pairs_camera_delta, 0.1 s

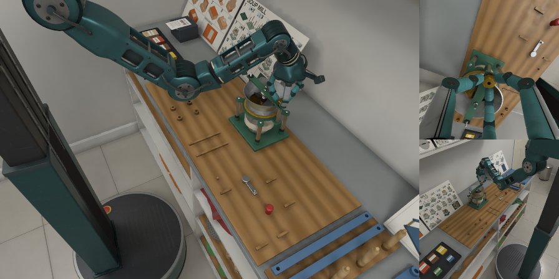R 232 -128 950, 0 66 75, -93 28 -24, 24, tips 0 -20 152, 18 10 152, -17 10 152. Base. Camera 864, 0 -65 -76

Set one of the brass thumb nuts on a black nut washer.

position x=+0 y=-8 z=-10 rotation rx=+0.0 ry=+0.0 rz=-0.1 grip=+4 thumb thumb_x=+0 thumb_y=-1 thumb_z=+0 index index_x=+2 index_y=+1 index_z=+0 middle middle_x=-2 middle_y=+1 middle_z=+0 | base forward=+0 left=+0 turn_left=+0.0
